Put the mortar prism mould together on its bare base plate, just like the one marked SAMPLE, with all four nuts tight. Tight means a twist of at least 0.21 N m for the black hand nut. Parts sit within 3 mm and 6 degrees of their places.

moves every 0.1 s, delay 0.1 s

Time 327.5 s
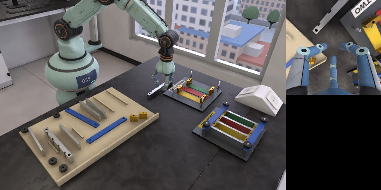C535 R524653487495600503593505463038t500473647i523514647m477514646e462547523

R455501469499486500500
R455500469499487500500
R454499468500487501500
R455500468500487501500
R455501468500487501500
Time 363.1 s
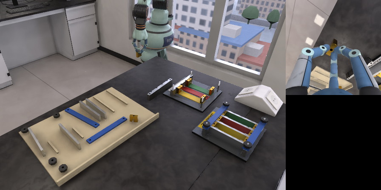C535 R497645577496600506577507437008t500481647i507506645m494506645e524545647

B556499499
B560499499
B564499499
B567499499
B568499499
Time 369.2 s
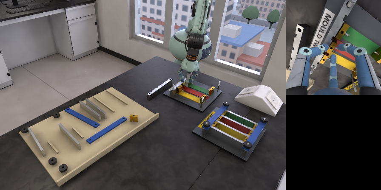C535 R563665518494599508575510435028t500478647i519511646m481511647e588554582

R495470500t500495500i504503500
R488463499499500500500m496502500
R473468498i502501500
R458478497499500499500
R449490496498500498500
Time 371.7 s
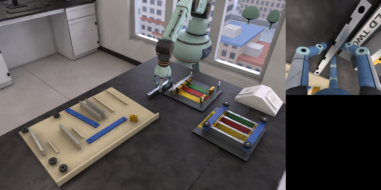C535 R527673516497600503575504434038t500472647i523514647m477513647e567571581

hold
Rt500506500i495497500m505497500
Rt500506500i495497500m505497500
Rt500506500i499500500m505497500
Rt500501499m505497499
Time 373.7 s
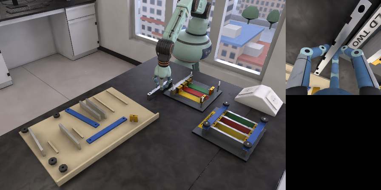C535 R527673515497600503575504434011t500481646i509509643m498508645e567571581

R500497500m522480479
R500496500
R500494500
R500492500
R500489500
R500487500
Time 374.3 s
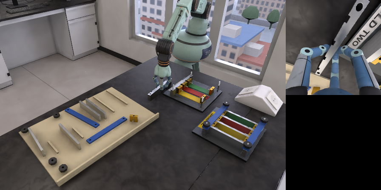C535 R527672515497600503575504434011t500480646i509508643m498508645e567571581

R500487500
R500484500m521479480
R500485501
R500490501
hold
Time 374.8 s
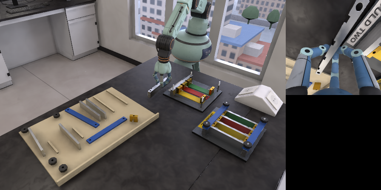C535 R527667515497600503575504434011t500480647i509508643m498508645e568567582

hold
hold
R501489500
R501482500
R500475501
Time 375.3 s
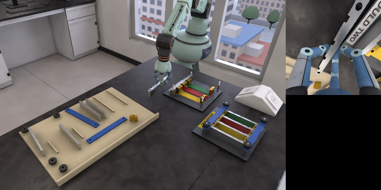C535 R527664515497600503575504434011t500480647i509508643m498508645e568567582

R500470501
R502463500
R505460498
R517464495t500525486i481486485m520479479
R529472491
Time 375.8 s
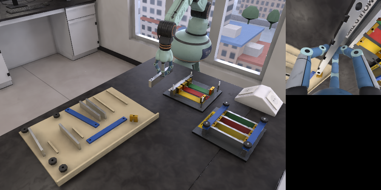C535 R529648515497600503575504434011t500480647i509508643m498508645e570559585

R537480488501501500500
R540486486
R540491486500501501500
R540494487
R541496487500501500500m519478480
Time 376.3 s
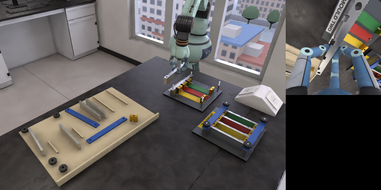C535 R549641507496600503574505433011t500480647i509508643m498508645e580555584

R541496486
R541496486500501500500
R540497486
R541498487499501500500
R540500487
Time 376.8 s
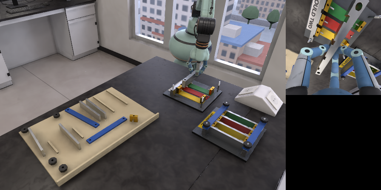C535 R571641499496600503573505432011t500480647i509508643m498508645e591556580

R538503487500501500500
R536506488500501500500
R530510490
R523511493
R514512496500501500500
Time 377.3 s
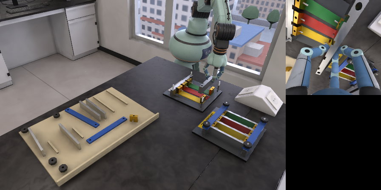C535 R590646493496600503572505431011t500480647i509508643m498508645e601563575

R506509498
R501504500
R500499501
hold
hold
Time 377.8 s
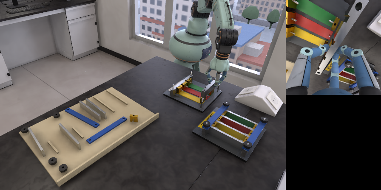C535 R593651492496600503571505430011t500480647i509508643m498508645e603566574

Rt501525486m518477480
hold
R500495501
R500495502
hold
hold
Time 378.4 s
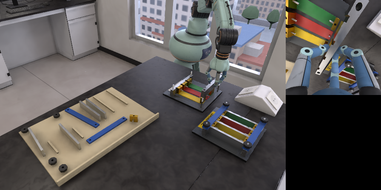C535 R593651492496600503571505430011t500480647i509508643m498508645e603566574

hold
R500498501
R501499501
R501499501
R500498500
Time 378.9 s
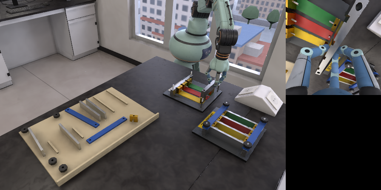C535 R593652492496600503571505430011t500480647i509508643m498508645e603566574

R500499500
R500499501
R500499501
R500499501
hold
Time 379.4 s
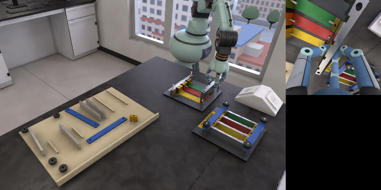C535 R593653492496600503571505430011t500480647i509508643m498508645e603567573

Rt501525486m517476480
hold
hold
R500499500
R500503500
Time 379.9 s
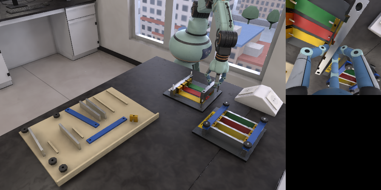C535 R593654492496600503571505430010t500480647i509508643m498507645e603567573

R501505500499499500500
R501505500
R501505501
R501506501500501499500
R501507500
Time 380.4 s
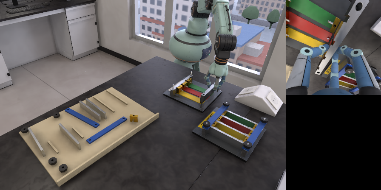C535 R593659492496600502572504431010t500480647i508507643m498507645e603568573

R500507500
R500507500
R501507500t501526486m517476481
R501507500
R500506501t501526486
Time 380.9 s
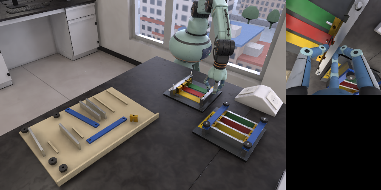C535 R593664492497600502572504430010t500479647i508507643m498507645e602572572

R500505501t501526485
R500504500
R500503500
R501501500
R501499501t501526485
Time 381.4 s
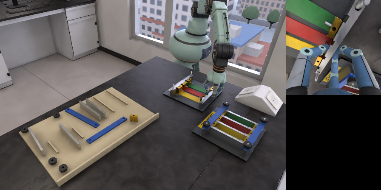C535 R593669492497600502572503430010t500479647i508507643m498507645e602574571

R500498501t501527485
Rt501527485
Rt501527485
Rt501527485
Rt501527485
R500501500t501521490i486490490m516484486
Rt500507497i495497497m505493496
Rt500499500i501500500m499500500
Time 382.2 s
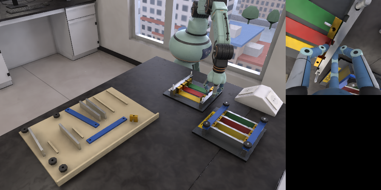C535 R593669492497600502572503430010t500479647i508507643m498507645e602575571

Rt500497500i502501500m497501500
Rt500495500i504502500m495502500
Rt500493499i507503501m482507500
Rt500495500i509503503m479507500
Rt500501500i508503503m484504501
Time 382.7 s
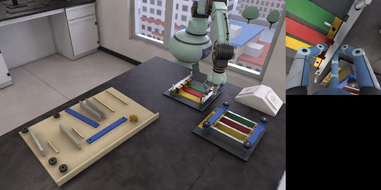C535 R593669492497600502572504430022t500473647i513509643m491510646e602575571

Rt500504500m494500501
Ri503501501m500499501
Rm502499500
hold
Rm501499500
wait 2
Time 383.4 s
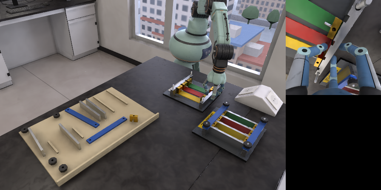C535 R593669492497600502571503430034t500475647i521512647m478513647e602575571

hold
R501500499
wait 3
R500492500
R500482500
R500471500
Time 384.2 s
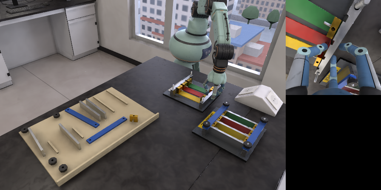C535 R594668491497600502571504430034t500475647i521512647m478512647e602574571

R500466501
R500470501
R500478500
R500489499
hold
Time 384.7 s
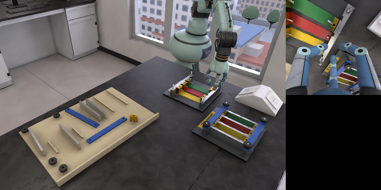C535 R594653492497600502571503430034t500475647i521512647m478512647e603567573

hold
R500500500
B499500500
B495500500
B486500500
B475500500
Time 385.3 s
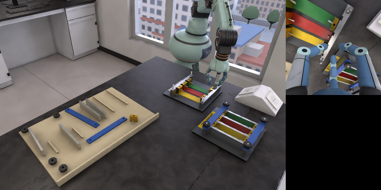C535 R593652492497600502571504430034t500475647i521512647m478512647e602567574

B465501500
B456501500
B449501500
B443501499
B439501499
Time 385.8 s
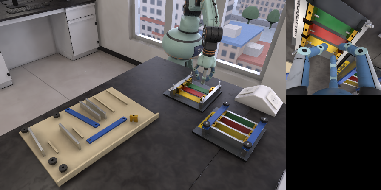C535 R578653506497600502571504430034t500475647i521512647m478512647e587567588

B435501500
B433501500
B433501500
B436501500
B439501500
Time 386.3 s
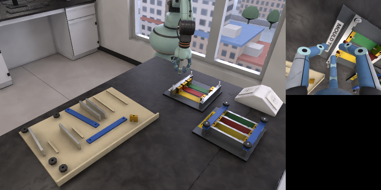C535 R552652530497600502571503430034t500475647i521512647m478512647e561567612

B443501499
B449501499
B457501500
B466501500
B475500500
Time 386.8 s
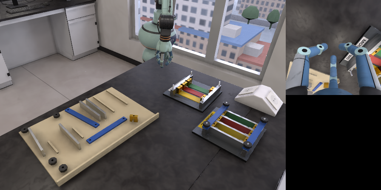C535 R529652551497600502571503430034t500475647i521512647m478512647e539567633

R501501499 B485500500
hold
B500499500
B501496500
B500494500
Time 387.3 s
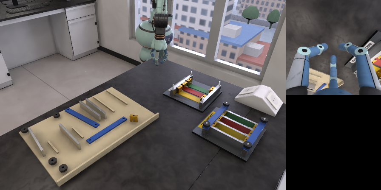C535 R524652556497600502571503430034t500475647i521512647m478512647e533566638

B500492500
B500489500
B500487500
B500485500
B500483500
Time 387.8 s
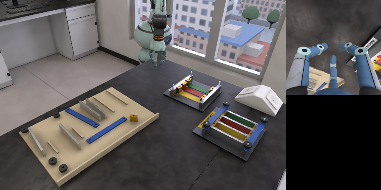C535 R521652552497600502571503430034t500475647i521512647m478512647e530567634

B501481500
B501479500
B501477500
B501474501
B501473501
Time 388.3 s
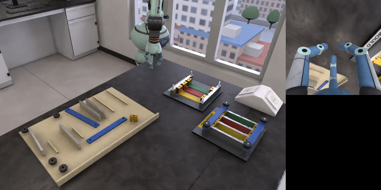C535 R514652543497600502571503430034t500475647i521512647m478512647e523567625

B501471500
B501470500
B501469500
B501467500
B501466500
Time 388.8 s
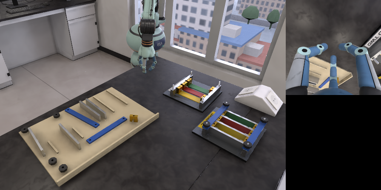C535 R504652531497600502571503430034t500475647i521512647m478512647e513567613

B501464501
B502463501
B502463500
B501462500
B501461500
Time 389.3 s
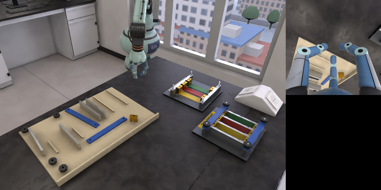C535 R491652516497600502571503430034t500475647i521512647m478512647e501567598

B501460501
B502460501
B502460500
B502460500
B501460500
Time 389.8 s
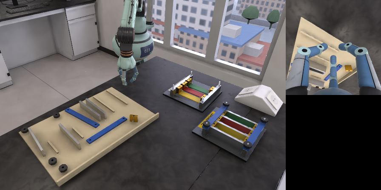C535 R478652499497600502572503430034t500475647i521512647m478512647e487567581

B501461500
B501461500
B502461501
B502462501
B501463500
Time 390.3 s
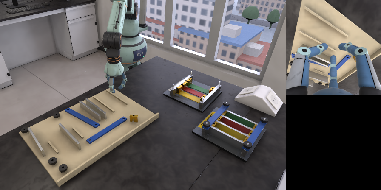C535 R464652483497600502572503430034t500475647i521512647m478512647e473567564

B501463500
B501464500
B501466501
B502468501
B502468500
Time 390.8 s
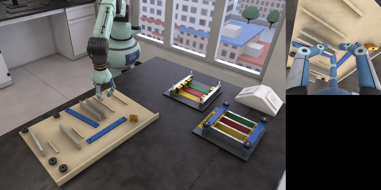C535 R451653467497600502572503430034t500475647i521512647m478512647e460567549

B501470500
B501471500
B501473500
B501475500
B501477500
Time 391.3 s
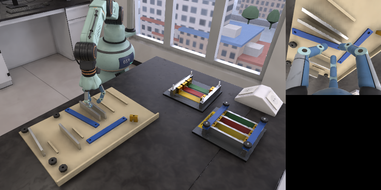C535 R441652454497600502572503430034t500475647i521512647m478512647e450567536

B501479500
B500480501
B500482501
B501485500
B501487500
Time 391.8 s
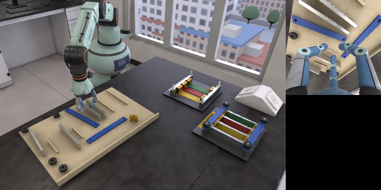C535 R434652445497600502572503431034t500475647i521512647m478512647e443567527

B500489500
B500492500
B500494500
hold
hold
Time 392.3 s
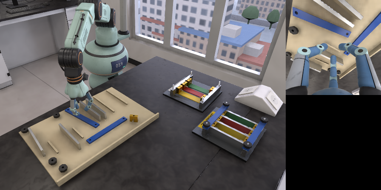C535 R430652441497600502572503431034t500475647i521512647m478512647e439567523

hold
R508496502500504500500t500502500m501500500
R517492502500509500500t500505499i494497498m506497498
R530492504500515500500t500503500i498499500m503498500
R542495506500520500500t500505498i493496497m507496497
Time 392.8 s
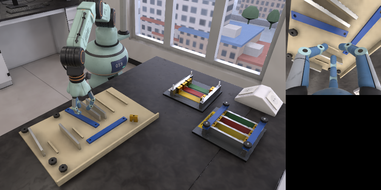C535 R434651442497600502567503426031t500477646i520512646m480512646e441565524

R550497507500523500500t500499500i501501500m499500500
R552499508500525499500t500500501i501501501m499501501
R553502508500526499500
R553503508501527499500
R553507507501526499500
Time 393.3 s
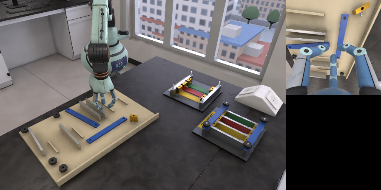C535 R460650445498600503529503404027t500479647i518511646m482511646e454561526

R551513507500525499500
R544520506500522500500
R537525505500519500500
R523524503499512499500
R511520502499505499500
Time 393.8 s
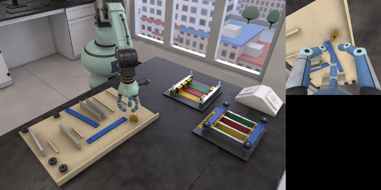C535 R486658449499600504485504401027t500479647i519511647m482511647e466568526

R504512501500502499500
hold
hold
hold
R500504500
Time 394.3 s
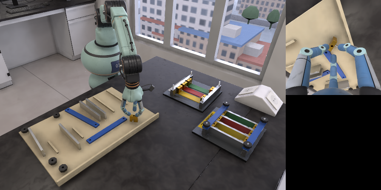C535 R489664449501600503480503402027t500479647i519511647m482511647e468570525

R500507500
R500509500
R500510500
R500508500
R500505500
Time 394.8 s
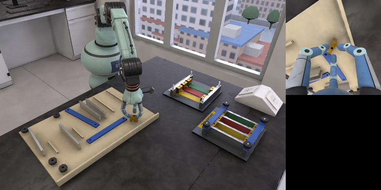C535 R489667449501600503480504402027t500479647i519511647m482511647e468572525

R500504500
R500503501
R500502500
hold
hold
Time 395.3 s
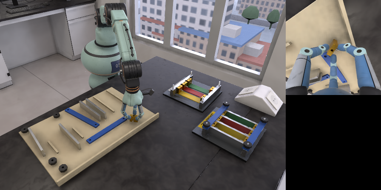C535 R489669449501600503480503402027t500479647i519511647m482511647e468573524

Rt500506500i496497500m504497500
hold
Rt500506500i496497500m504497500
Rt500501499i499500500m505497500
Rm505497500
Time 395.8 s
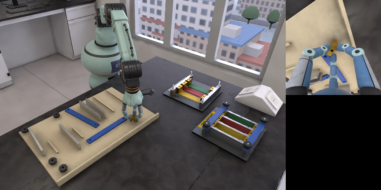C535 R489669449501600503480503402020t500483648i516509647m485509647e468573524

R500500500m506496499
Rt500504499i497498499m503497498
Rt500508497i493495497m505495496
Rt500511495i490493494m508493494
Rt500512495i491493495m509493494
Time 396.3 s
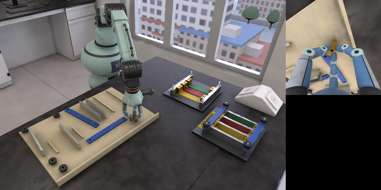C535 R489669449501600503480503402015t500483647i513509646m489508646e468573524

Ri494494496m508492495
Rt500510496i497494498m505492496
R500498500t500510495
R500496500
R500494500i494494496m507493495
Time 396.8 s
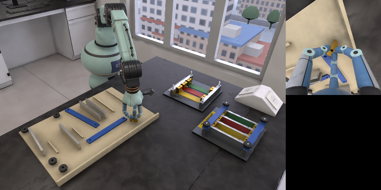C535 R489669449501600503480503402011t500483647i509508645m492508645e468573524

R500493500
R500492500
R500491500
R500491500
R500491500
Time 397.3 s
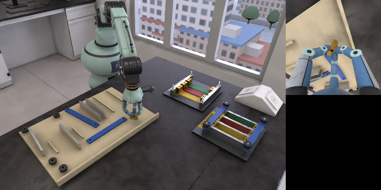C535 R489665449501600503480503402010t500483647i508508644m493508644e468571525

R500494500
hold
hold
R500491500
R499481500500501500500
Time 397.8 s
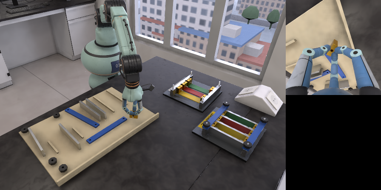C535 R489663449501600503480504402010t500483647i508508644m493508644e468570526

R493472499500507500500
R486469497501515500500
R477472495501525500500
R470479493501532500500
R468485492501535499500
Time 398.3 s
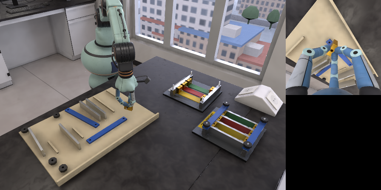C535 R481648448502600504453504412010t500483647i508508644m493508644e464564527

R467489492501536499500
R467492491501536500500
R468495492500535500500
R468498493500535499500
R468499492500536499500i496494497m504493496
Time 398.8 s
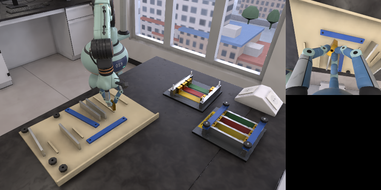C535 R464644443505600502408506462010t500483647i508508644m493508644e454562526

R468500492500535499500
R467500492499536499500
R467499492499536499500
R469499493500535499500
R472501493500531500500
